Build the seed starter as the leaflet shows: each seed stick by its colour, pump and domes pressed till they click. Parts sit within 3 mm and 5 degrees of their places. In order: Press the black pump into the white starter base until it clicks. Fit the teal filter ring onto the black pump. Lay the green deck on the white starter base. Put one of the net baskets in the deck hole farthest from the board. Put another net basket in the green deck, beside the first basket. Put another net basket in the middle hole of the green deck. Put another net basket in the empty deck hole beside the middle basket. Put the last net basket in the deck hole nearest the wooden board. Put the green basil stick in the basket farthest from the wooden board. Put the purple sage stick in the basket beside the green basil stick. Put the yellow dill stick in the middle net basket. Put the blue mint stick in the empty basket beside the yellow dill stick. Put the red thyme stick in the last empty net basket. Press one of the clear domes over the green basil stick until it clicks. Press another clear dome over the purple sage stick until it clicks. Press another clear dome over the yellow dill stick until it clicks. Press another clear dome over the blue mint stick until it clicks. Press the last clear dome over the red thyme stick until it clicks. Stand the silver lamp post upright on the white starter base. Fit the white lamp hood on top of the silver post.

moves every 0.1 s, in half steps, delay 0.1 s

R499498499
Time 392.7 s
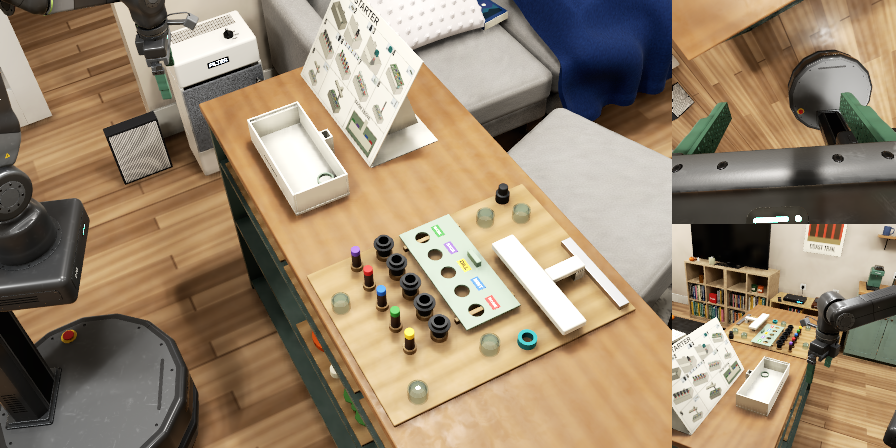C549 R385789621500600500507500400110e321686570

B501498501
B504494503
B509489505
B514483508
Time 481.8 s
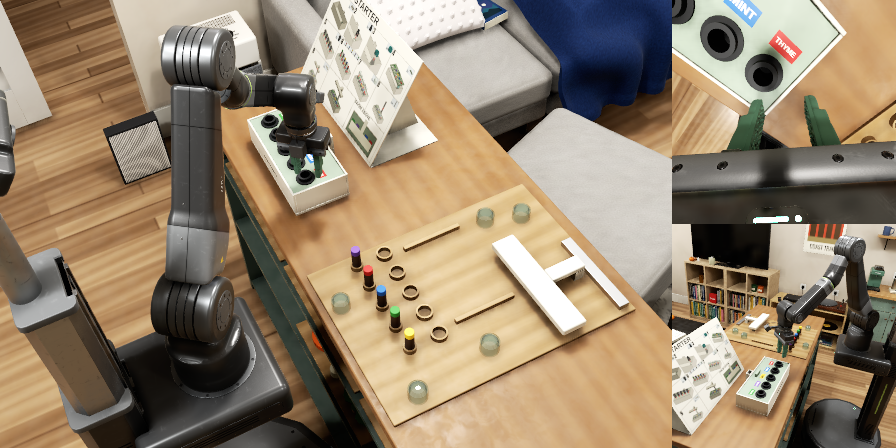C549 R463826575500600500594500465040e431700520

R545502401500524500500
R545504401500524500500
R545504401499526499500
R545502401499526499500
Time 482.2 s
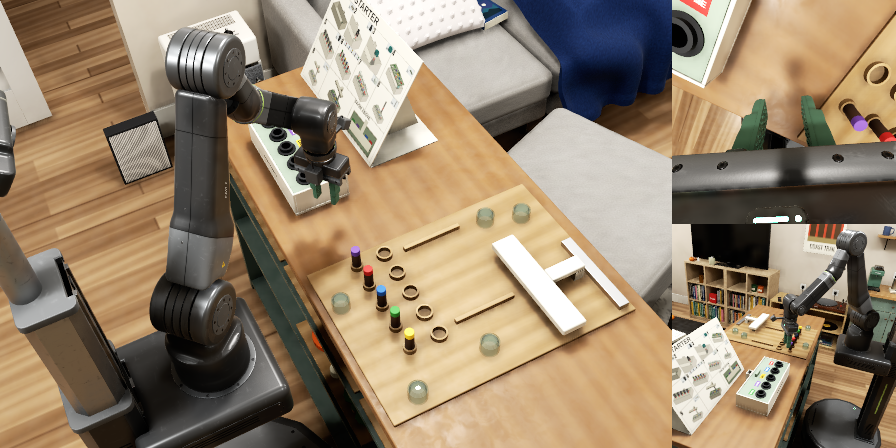C549 R473827554500600501585501448034e436695510

R545504401500524500500
R545504401500524500500
R545504401499526499500
R547504402499526499500
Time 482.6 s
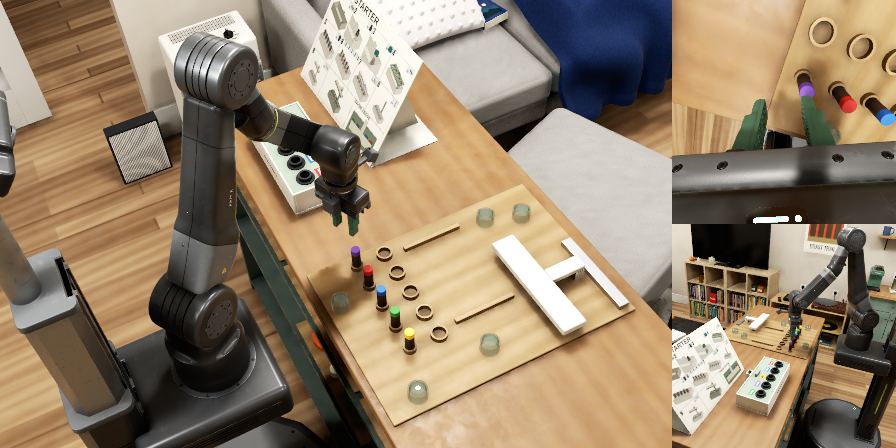C549 R483828532499600501574501432034e442692501

R547504402499524499500
R547504402499524499500
R545504401499524499500
R545504404499524499500
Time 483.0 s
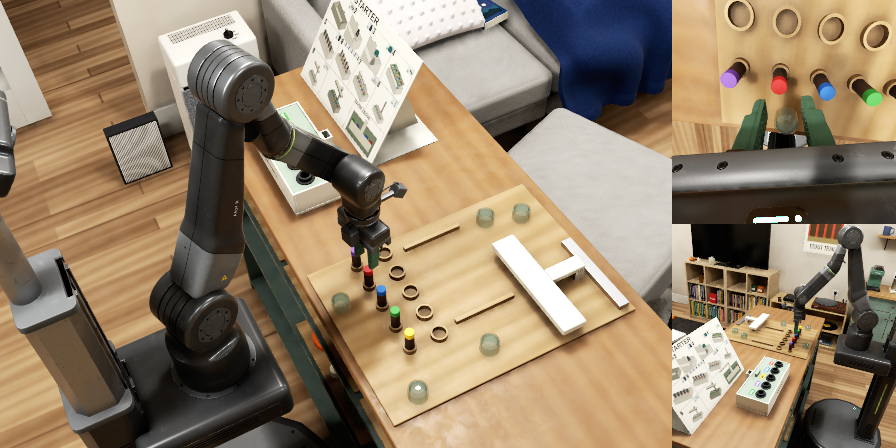C549 R493829511500600501559501419034e449691492

R544508405499524499500
R538514421499520499500
R525520448499514499500
R513518474
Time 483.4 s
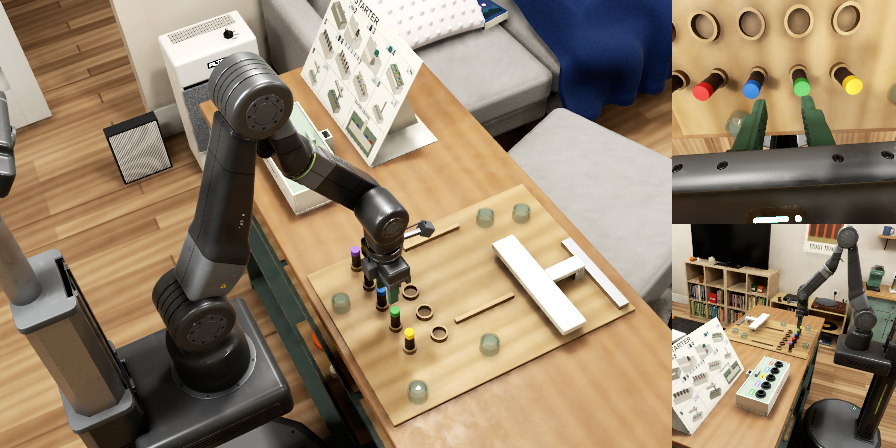C549 R502831491500600501544501410034e456692484

R504508490
R499500499500500500500
hold
R500500500
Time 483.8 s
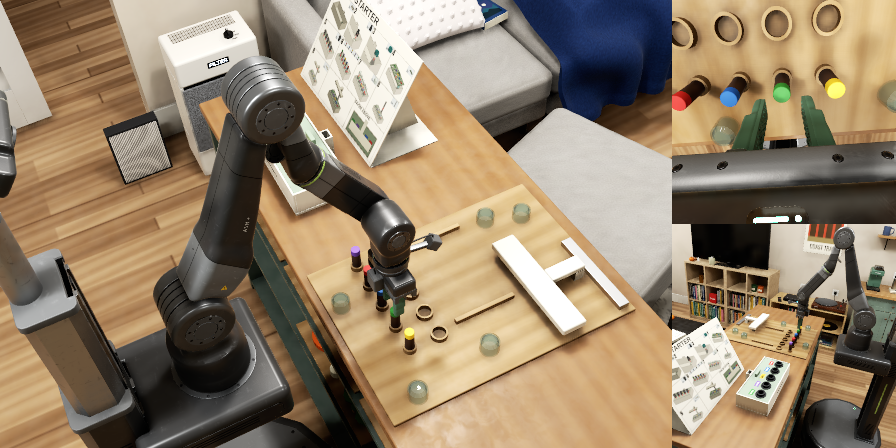C549 R504833487500600500542500409034e460693484

R501506501
R503514503
R502522504
R500528503
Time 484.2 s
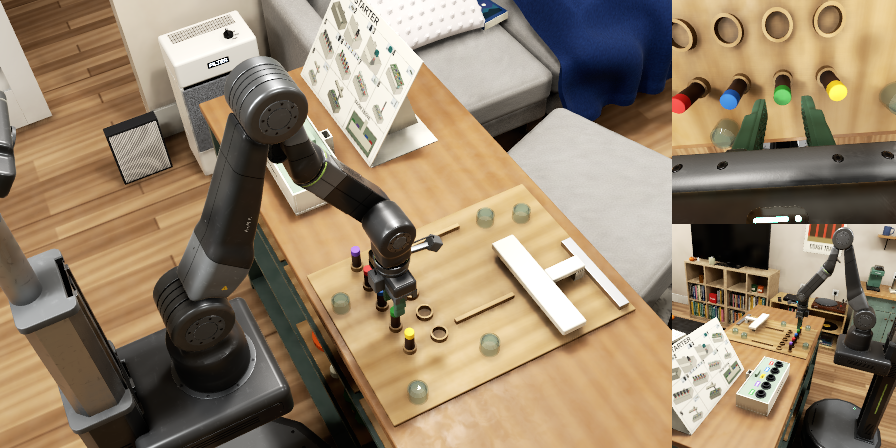C549 R505835488500600500542500409034e461694484

R500528500
R499522499
R499512499
R497504500
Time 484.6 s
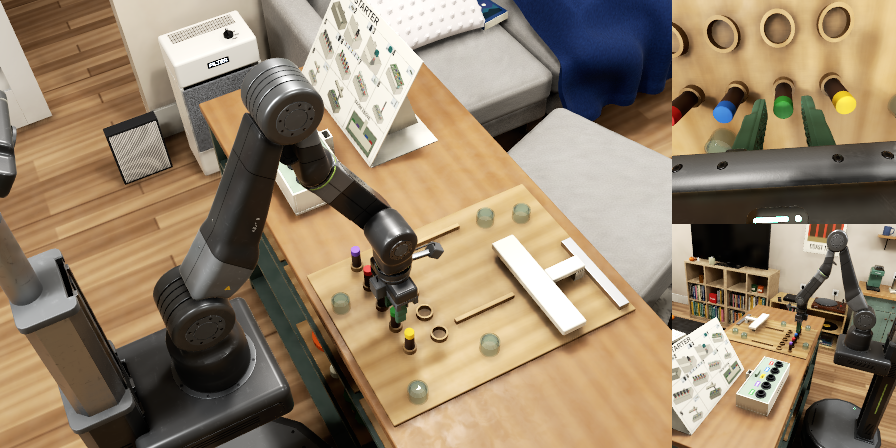C549 R505841488500600500542500409034e467698487

hold
hold
R499500499500502500466
hold
hold
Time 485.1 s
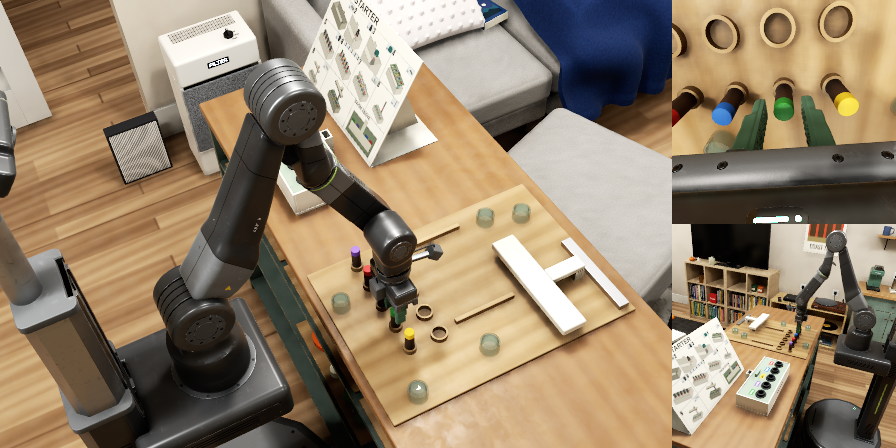C549 R505841488500600500541500409034e467698488

hold
hold
hold
R499484499
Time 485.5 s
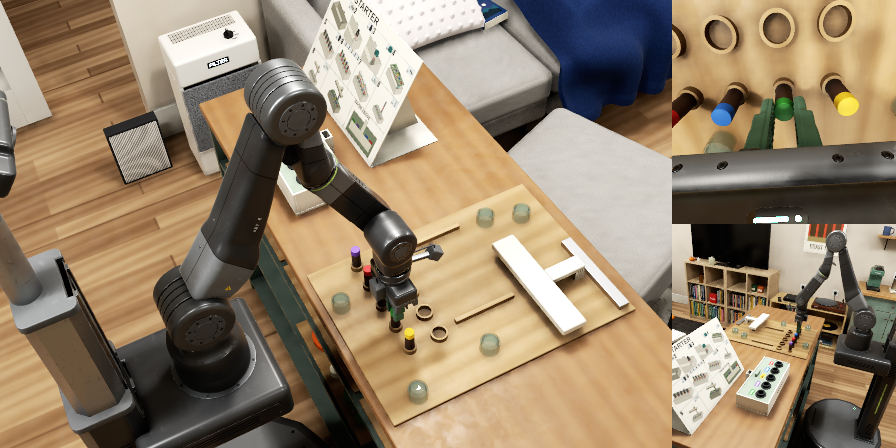C549 R505841488500600500541500409018e467698488

R499458499
R496430504
R490410515
R481412537
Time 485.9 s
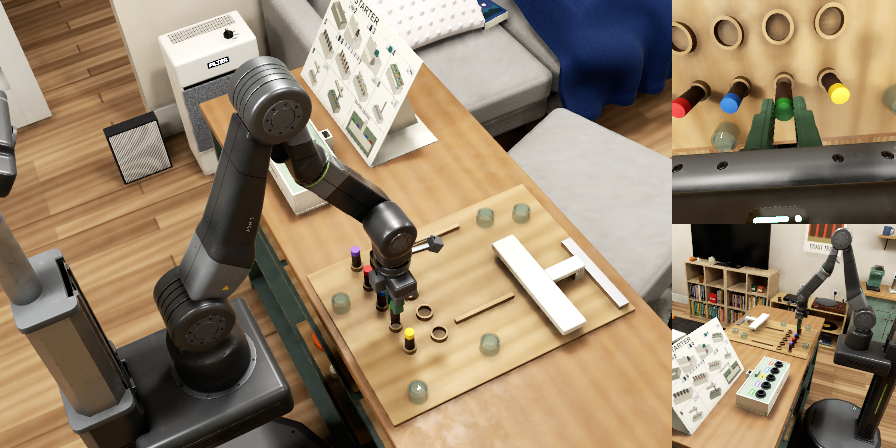C549 R505833489500600501541500409018e460693484

R468430563
R458456583
R454480593
R455494599
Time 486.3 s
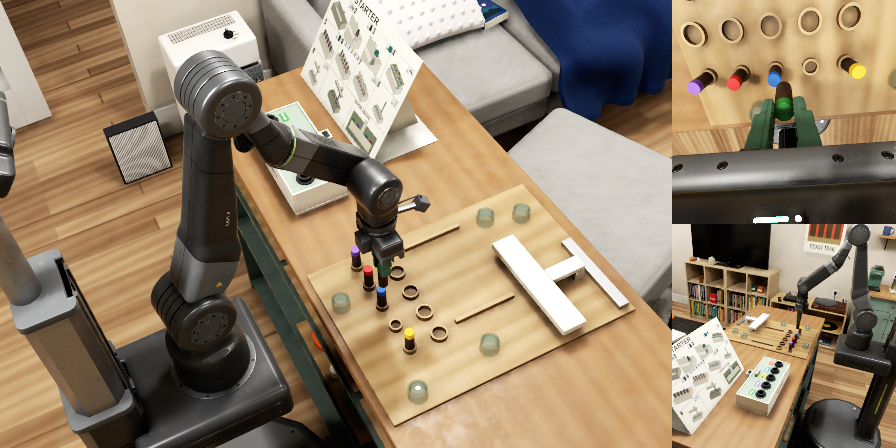C549 R498817501501600500541500409018e443687482

R453498600
R451500601
R451500601
R452500599
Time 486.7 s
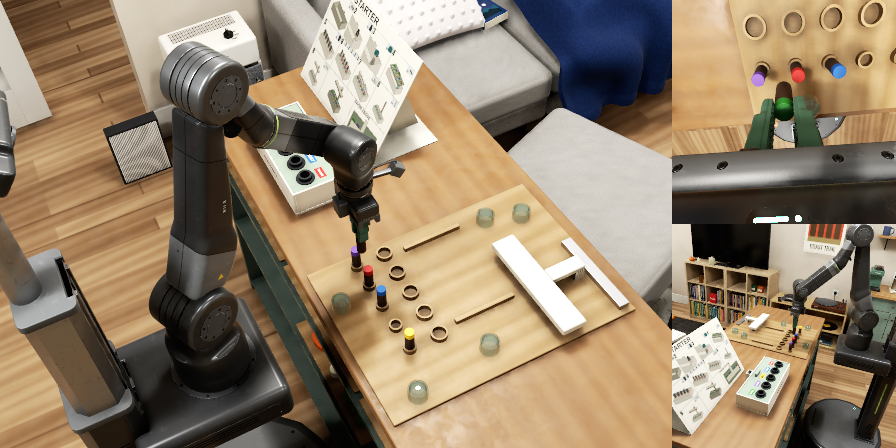C549 R488816523501600500541499409018e438687489

R452500599
R452500599
R452500599
R452500599
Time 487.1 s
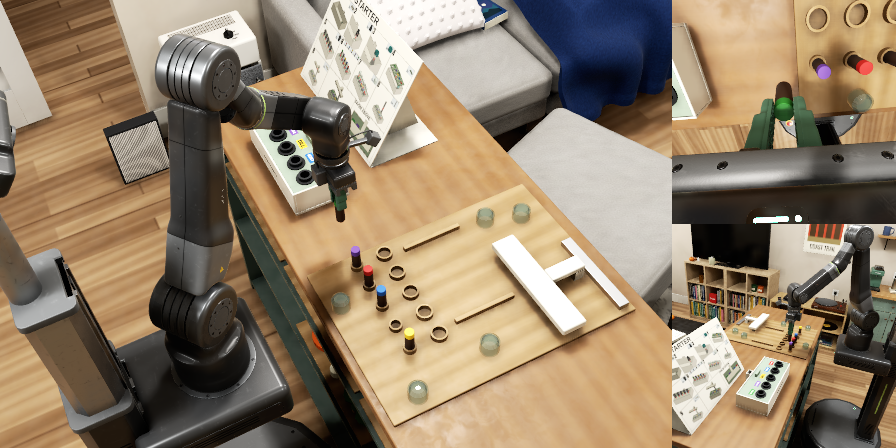C549 R478816545501600500541499409018e435690499

R452500599
R452500599
R453500598
R453500598
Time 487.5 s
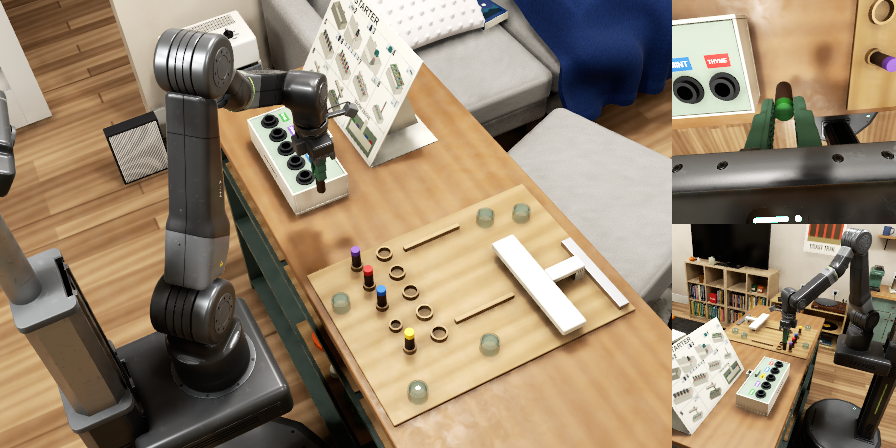C549 R467816567500600500541500409018e431694510

R453498598
R453498598
R452498596
R452498596
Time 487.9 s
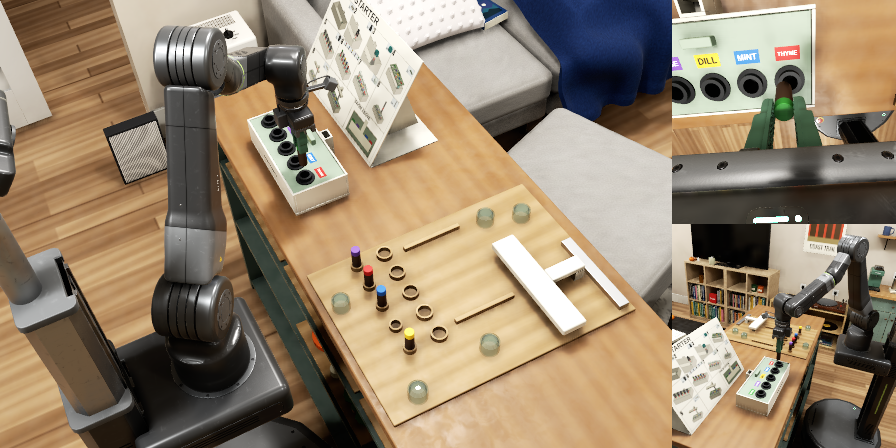C549 R457816590500600500541500409018e427701522

R453498595
R455498596
R453498598
R452500596
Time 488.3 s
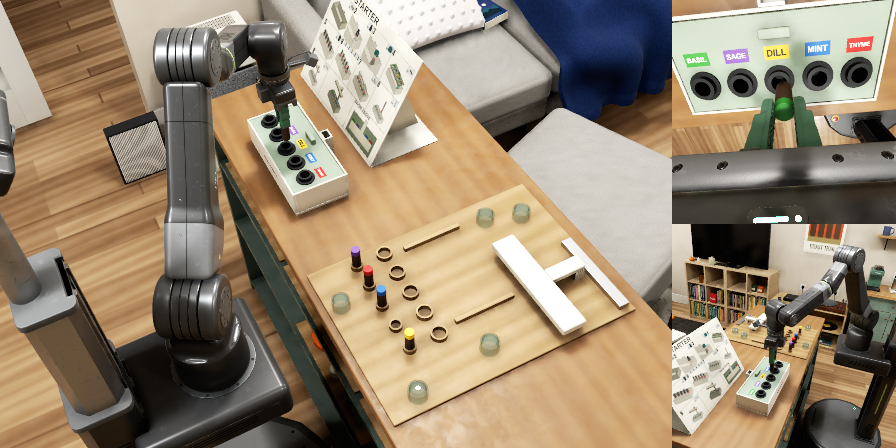C549 R447816612500600500541500409018e423710535

R454502593
R461508577
R475516550
R486516525
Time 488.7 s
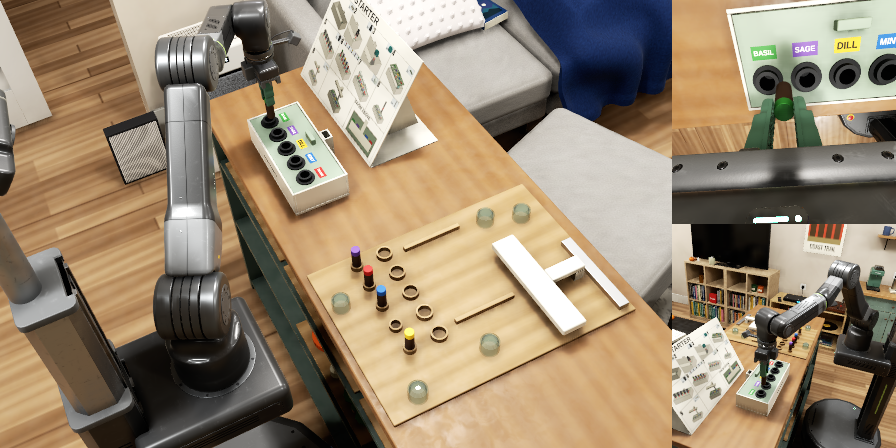C549 R437817632500600500541499409018e418724548

R496506507
hold
hold
hold
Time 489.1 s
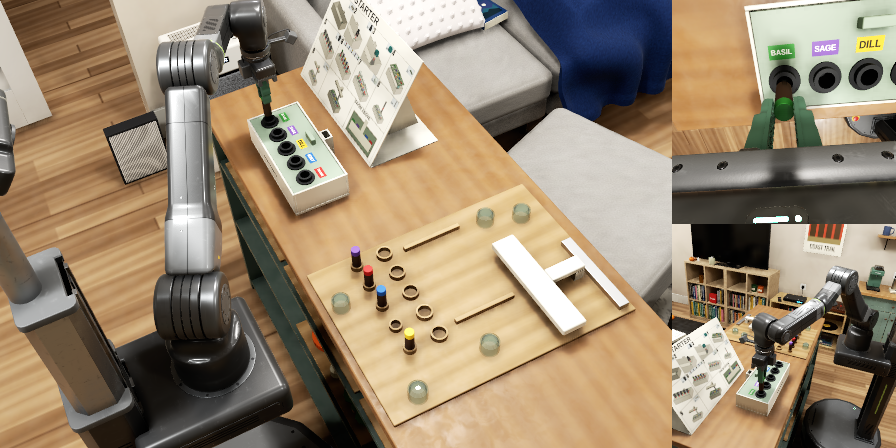C549 R435819636500600500541500409018e417727550

R500506497
R500516497
R500530497
R500540497
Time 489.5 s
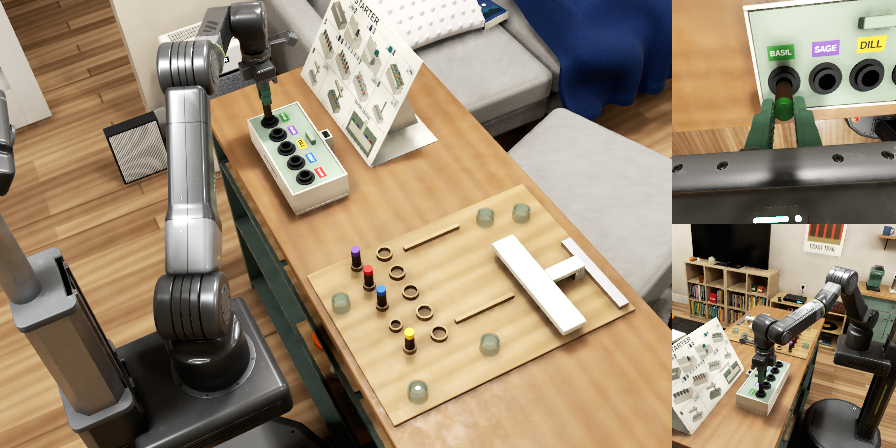C549 R435821636500600500541500409018e417728551

R500546497
R499544499
R500536497
R500526497
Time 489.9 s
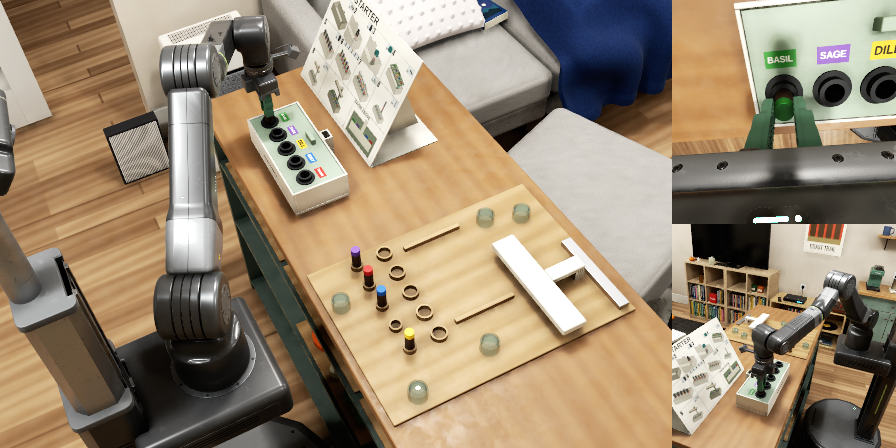C549 R435831636500600500541500409018e417732553

R500510497
hold
hold
hold
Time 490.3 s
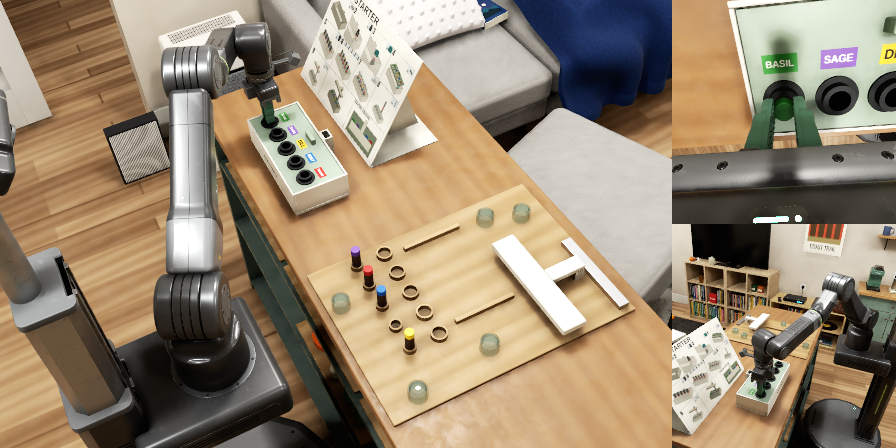C549 R435834636500600500541500409018e417733554

R500498497500500500515
R500498497500500500512
hold
hold
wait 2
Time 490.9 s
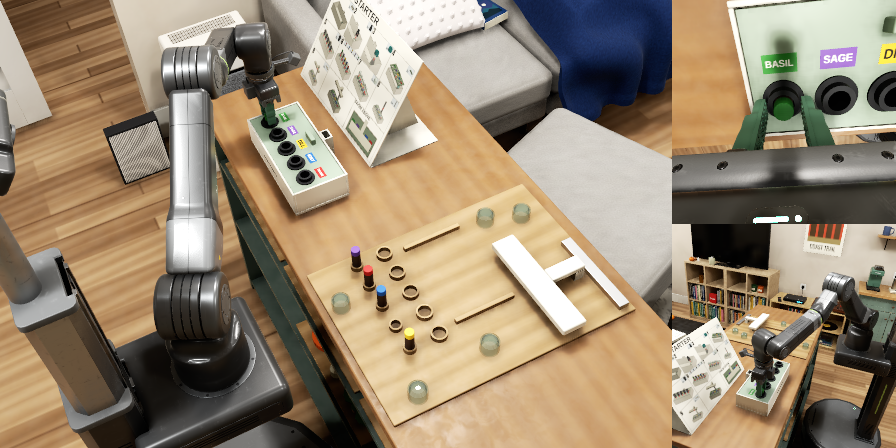C549 R435834635500600500541500409030e417733554

R499494499
R499474499
R501452493
R515444465
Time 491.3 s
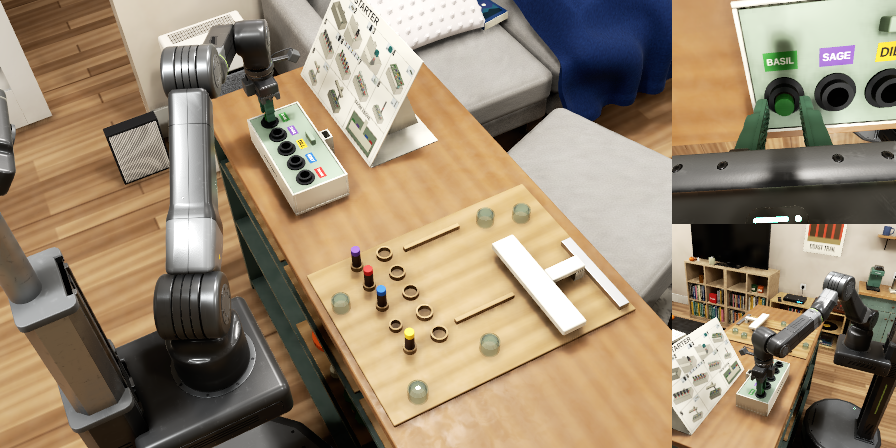C549 R435832636500600500541500409030e417732554

R529454435500500500504
R539474414
R543492407
R545502404
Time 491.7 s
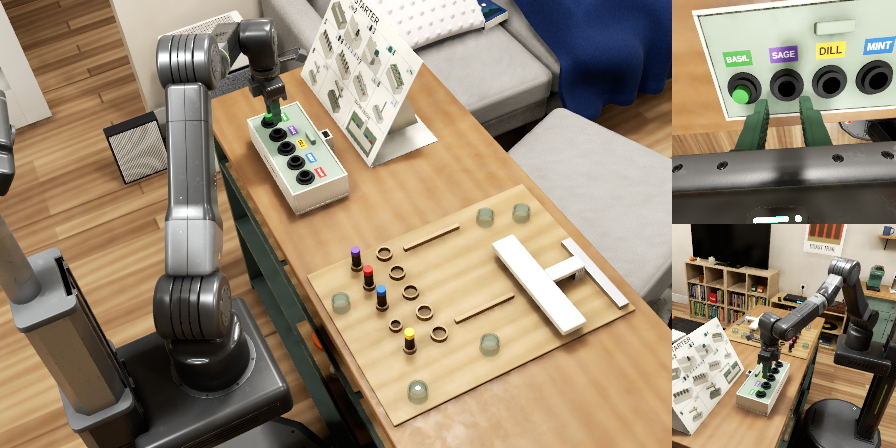C549 R442823621500600501541500409030e420720544

R544504403
R545506401
R545506401
R544506403
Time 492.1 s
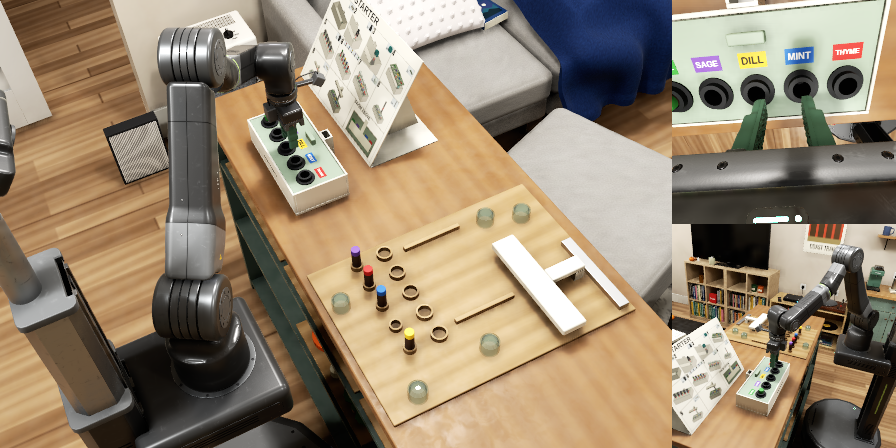C549 R452825600500600501541501409034e425709533

R544504403
R545504401
R545506401
R544506403
